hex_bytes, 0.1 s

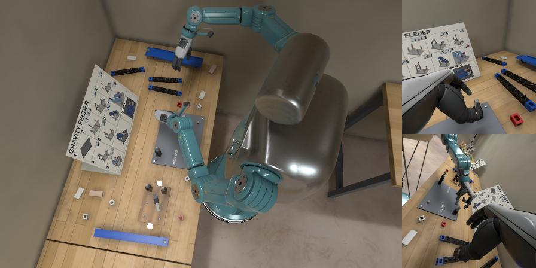R -31 1061 761, 0 100 0, -57 0 -82, 60, tips 15 9 125, 21 84 126, 4 84 125. L -114 1187 560, 7 86 51, 99 0 -14, 25, tips 15 -19 124, 15 -74 126, 6 -43 74. Base. Camera 1282, 4 93 36, 100 -5 0

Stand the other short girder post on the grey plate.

80080080080080080060C80080080080080080080080080080A8057D8800800800BE0800800800800800800800800800800800800
